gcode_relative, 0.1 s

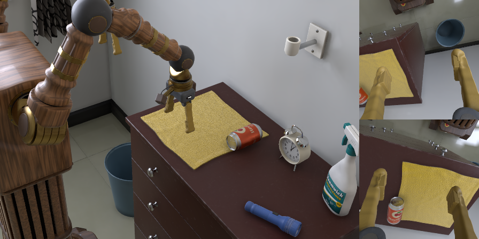R 428 -298 1048, 0 0 -100, 0 100 0, 100. L 420 130 1092, 0 -10 -99, 0 99 -10, 100. Camera -231 -1236 1943, 45 64 -62, 83 -56 3

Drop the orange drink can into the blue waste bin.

T1 G91 G1 X20.0 Y-5.1 Z-5.8 A0.0 B-0.3 C0.0 S100.0
T2 G91 G1 X6.2 Y-2.3 Z3.9 A-3.8 B0.1 C-0.1 S100.0
